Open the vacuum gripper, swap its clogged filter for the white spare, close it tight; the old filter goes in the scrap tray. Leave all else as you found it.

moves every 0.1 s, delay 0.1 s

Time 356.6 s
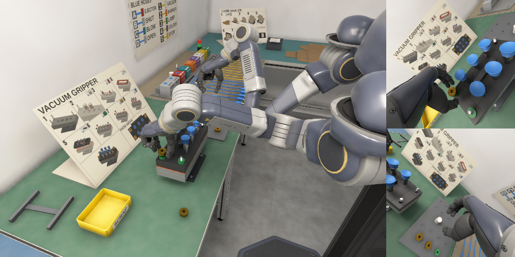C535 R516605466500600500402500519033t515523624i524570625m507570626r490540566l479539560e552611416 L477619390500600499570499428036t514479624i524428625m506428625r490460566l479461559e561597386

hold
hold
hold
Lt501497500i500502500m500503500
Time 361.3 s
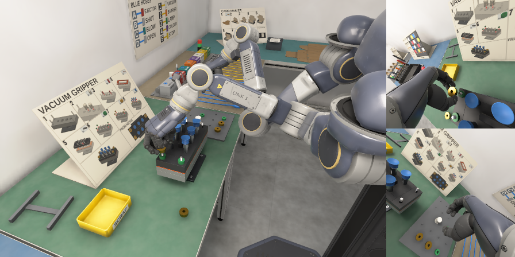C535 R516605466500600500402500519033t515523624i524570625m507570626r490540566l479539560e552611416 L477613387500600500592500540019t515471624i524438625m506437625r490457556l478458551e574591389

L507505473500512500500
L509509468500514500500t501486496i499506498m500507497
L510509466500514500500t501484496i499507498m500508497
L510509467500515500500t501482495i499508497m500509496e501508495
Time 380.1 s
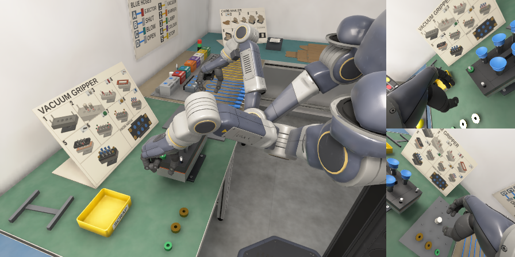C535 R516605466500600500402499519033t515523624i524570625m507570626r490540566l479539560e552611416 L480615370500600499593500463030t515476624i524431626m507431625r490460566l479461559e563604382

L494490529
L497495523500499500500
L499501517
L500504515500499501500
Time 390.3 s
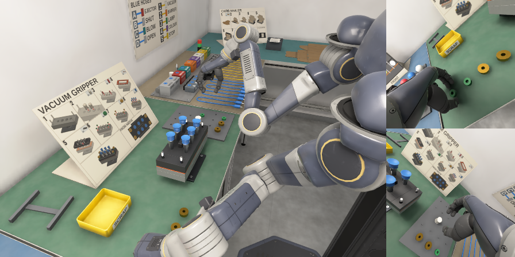C535 R516605466500600500402500519033t515523624i524570625m507570626r490540566l479539560e552611416 L480650322500600500592500461035t515478624i524426625m506429625r490459564l479461559e549618365

Lt500491499i499500500m500504499r500500497l501500497
Li500502500r500500497l501500497
Lt500497499i500503500r500500497l500500497
Lt500507501i501505500m500497501r500500502l500500503
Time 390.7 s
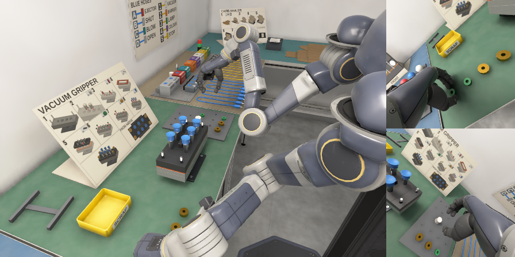C535 R516605466500600500402500519033t515523624i524570625m507570626r490540566l479539560e552611416 L480650322500600500592500461025t515470623i523425625m506433624r490459563l479461556e549618365

Li500505500r500500502
Li500505500r500500502
L501495500i500502500r500500502
L501489500i500499500
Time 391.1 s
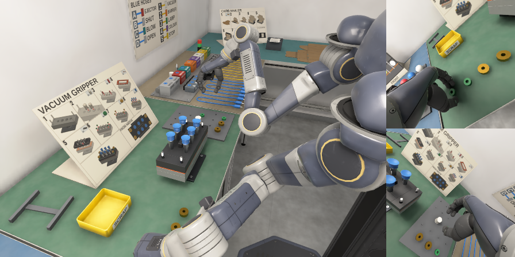C535 R516605466500600500402500519033t515523624i524570625m507570626r490540566l479539560e552611416 L480650322500600500592500461030t515476624i524431625m506430625r490459565l479461559e549618365

L501485500
L501484500
L501489499
hold
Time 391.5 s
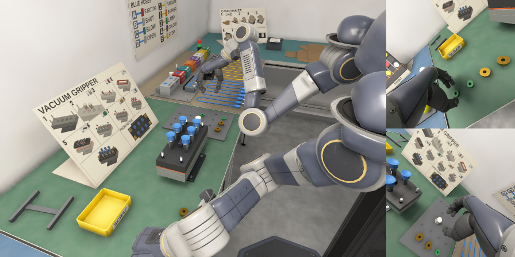C535 R516605466500600500402500519033t515523624i524570625m507570626r490540566l479539560e552611416 L480643322500600500592500461032t515477624i524430625m506430625r490460566l479461560e547618365

hold
R495500499500497500500 L501487508500506500500t500501500i500499500m500498500e494496502
R489500498500494500500 L501475517500512500500t500510500i500490500m500490500
R486499498500493500500 L501472519500514500500t500518500i500482500m500482500
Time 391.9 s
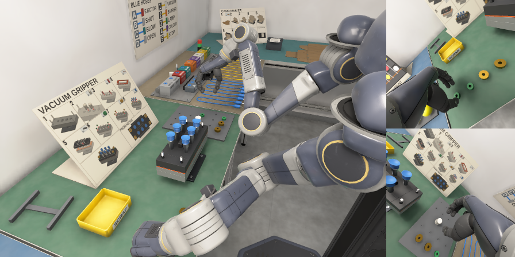C535 R515605466500600500401500516033t515523624i524570625m507570626r490540566l479539560e552610416 L480639325500600500589500455034t515478625i524429625m506428625r490460566l479461560e545617365

R487499498500493500500 L502472519500514500500t500524500i500476500m500476500
R487499498500493500500 L503472519500514500500t500521500i500481500m500479500
R487499498500494500500 L502472519501514500500i500488500e481483509
R489499499500495500500 L501477515500511500500e477459529
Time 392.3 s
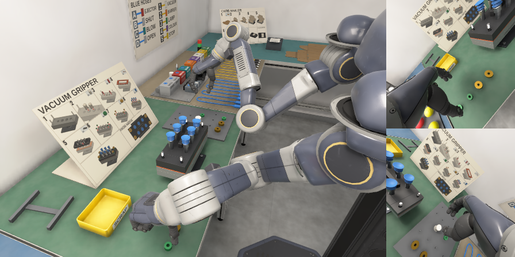C535 R508605465500600500400500506033t515523624i524570625m507570626r490540566l479539560e550608417 L481627333500600499577500437088t515505625i524402626m506401626r490460566l479461560e539615365

R491499499500495501500 L501481513500509500500e479447536
R493499499500496501500 L503483514501509499500e485451528
R491499498500495500500 L504483518500511499500e495460522
R489499497500494500500 L505484524500513500500e504467520
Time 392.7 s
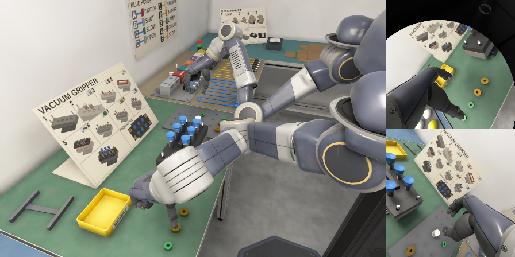C535 R504605465500600500400500498033t515523624i524570625m507570626r490540566l479539560e548607418 L481618340500600500567500426093t515507625i524399626m506399625r490460566l479461560e531595377

R487500498500494500500 L505485529500514500500e510471519
R487500499500494500500 L505485531500513500500e512472517
R487500498500493501500 L504484531500513500500e513470516
R487499498500493501500 L505484530500514500500e513467515
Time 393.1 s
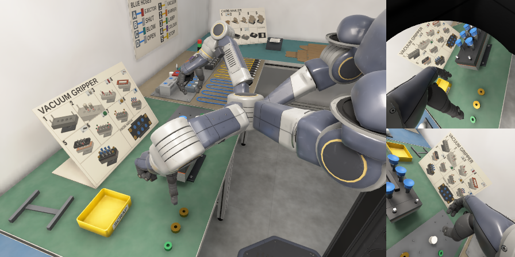C535 R497605464500600500401500488033t515523624i524570625m507570626r490540566l479539560e546604419 L483612353500600500550500413093t515507625i524399626m506399625r490460566l479461560e534582386

R487499498500493500500 L505485530500514500500e514465513
R487500497500493500500 L505485530500514500500e515465511
R487499497500494501500 L505484530500514500500e515465508
R487499498500494501500e499495501 L505484531500514500500e515465506
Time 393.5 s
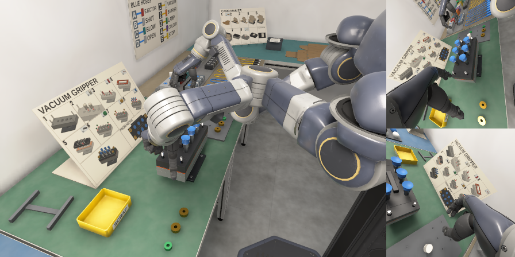C535 R491606463500600500403500478033t515523624i524570625m507570626r490540566l479539560e544601421 L485605367500600499530499405093t515507625i524399626m506399625r490460566l479461560e541566392

R487499498500493500500 L505485531501513500500e514464503
R486499497500493500500 L505485530501513500500e513465501
R486499497500494501500 L505489530500513500500e512476500
R487499497501494501500 L507497530500513500500
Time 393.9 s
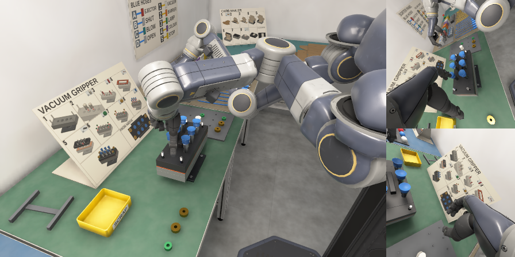C535 R485605462500600500405500468033t515523624i524570625m507570626r490540566l479539560e543598423 L487598381500600500509500400093t515507625i524399626m506399625r490460566l479461560e548551393

R492499498501495500500 L508502530500513500500
R497499499 L507502531501512500500e508501502
L507502531501512500500
L507502530500512501500e505497500
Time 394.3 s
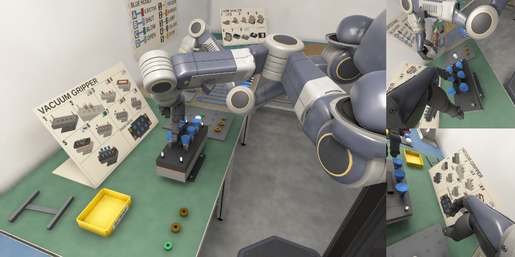C535 R481605462500600500407500463033t515523624i524570625m507570626r490540566l479539560e541596425 L489599395500600500490500401093t515507625i524399626m506399625r490460566l479461560e553549394

L507503530500512501500
L507502530501512500500e501498500
L505501521501508500500
L502500508501503500500
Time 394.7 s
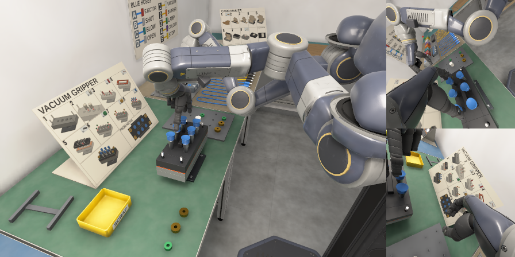C535 R481605462500600500407500463033t515523624i524570625m507570626r490540566l479539560e541596425 L492600409500600500472500404093t515507625i524399626m506399625r490460566l479461560e555548394

hold
hold
hold
hold
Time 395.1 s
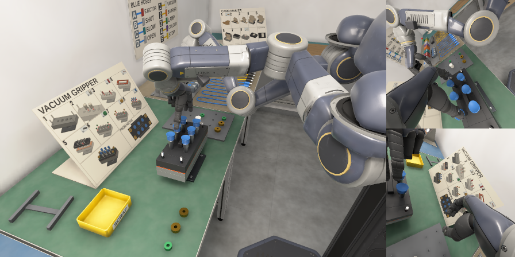C535 R481605462500600500407500463033t515523624i524570625m507570626r490540566l479539560e542596424 L492601410500600500471500404093t515507625i524399626m506399625r490460566l479461560e555548394

hold
R500498498
hold
R501499498
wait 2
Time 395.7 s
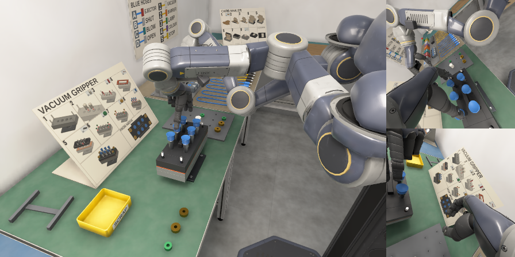C535 R481605462500600500407500463033t515523624i524570625m507570626r490540566l479539560e541596424 L492601410500600500471500404093t515507625i524399626m506399625r490460566l479461560e555548394

Lt499505498i498499499m498488498r500503503l501502504
Lm498482496r499499509l500499508
Li498501500m499482496r499498509l499499508
Li499505500m500483493r499497509l498498508
Lm500483492r499496509l498497508
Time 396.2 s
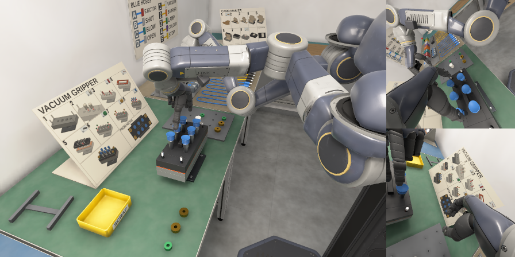C535 R481605462500600500407500463033t515523624i524570625m507570626r490540566l479539560e541596424 L492601410500600500471500404096t514511623i522399625m505382622r489459574l479461567e555548394

Li500504500m500484491r499495509l499496508
Li500505500m500489493r500494509l500495508
Lm500492495r500493509l500494508
Lm500495497r500493509l499494507
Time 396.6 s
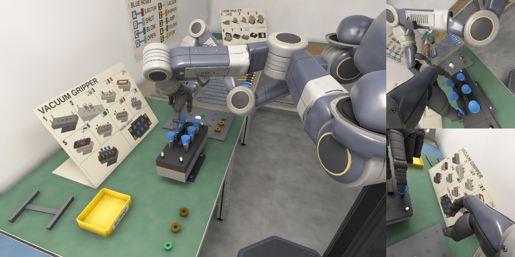C535 R481605462500600500407500463033t515523624i524570625m507570626r490540566l479539560e541596424 L492601410500600500471500404096t514512623i521405625m505362612r489454585l477457577e555548394

Lm500496498r500492508l499493507
Lm500496498r500491508l499492507
Lm500496498r499490507l499491506
Lm500496497r499489507l499491505
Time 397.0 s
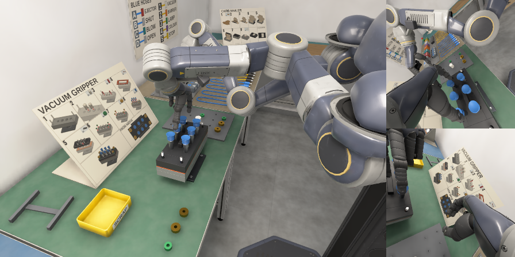C535 R481605462500600500407500463033t515523624i524570625m507570626r490540566l479539560e541596424 L492601410500600500471500404096t514512623i521408625m505355608r489444597l476448587e555548394

Lm500496497r499488506l499490505
Lm500496497r499488505l499489504
Lm500497497r499487504l499489503
Lm500497497r499487503l498489502
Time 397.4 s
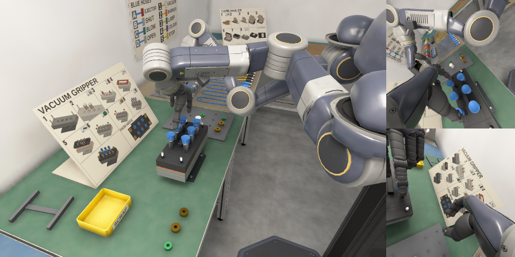C535 R481605462500600500407500463033t515523624i524570625m507570626r490540566l479539560e541596424 L492601410500600500471500404096t514512623i521408625m505349604r487429606l475435594e555548394

Lm500498498r500486502l498488502
Lr499486501l498488501
Lr499485500l498488500
Lr499485499l497488499
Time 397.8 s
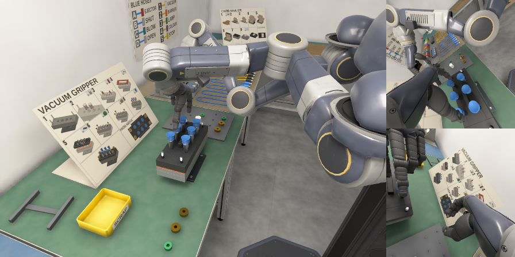C535 R481605462500600500407500463033t515523624i524570625m507570626r490540566l479539560e541596424 L492601410500600500471500404096t514512623i521408625m505347602r486411609l472420597e555548394

Lr499488499l497488498
Lr500491500l498490498
Lr500494501l499492499
Lr500495501l499494500
